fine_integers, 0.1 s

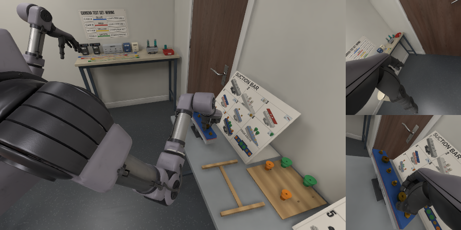R 552 -364 102, -1 -1 -100, 96 -27 0, 28, tips 15 25 125, 22 69 125, 5 67 125, -12 41 59, -27 38 55. L 593 426 346, 0 0 -100, -100 0 0, 96, tips 15 12 123, 26 -105 124, 5 -106 125, -16 -106 122, -40 -102 103. Base. Camera -51 -409 623, 74 27 -62, 35 -94 1
55235,-36371,10201,25036,18942,-162,2831,1459,2457,12466,2244,6883,12486,500,6693,12500,-1151,4079,5924,-2720,3791,5466,59252,42572,34623,22211,-22210,1,9600,1501,1198,12309,2592,-10544,12443,500,-10620,12530,-1612,-10634,12168,-3972,-10203,10318,0,0,0

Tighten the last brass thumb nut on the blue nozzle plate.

55144,-36338,10201,19837,24375,-45,3503,1446,2158,12468,2244,7183,12486,500,7082,12491,-1151,3979,6424,-2722,3796,5802,59246,42524,34601,22220,-22206,-1,9600,1501,1198,12309,2592,-10543,12443,500,-10620,12530,-1612,-10634,12168,-3972,-10203,10318,1,3,2
